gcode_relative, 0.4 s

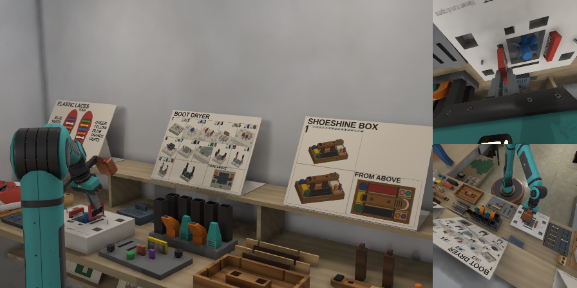R 708 232 907, 39 -14 -91, 33 94 -1, 11. Camera -790 -626 1461, 95 25 -19, 26 -97 0

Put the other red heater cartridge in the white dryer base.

G91 G1 X-0.5 Y-0.4 Z-4.0 A0.0 B0.0 C0.0 S0.0
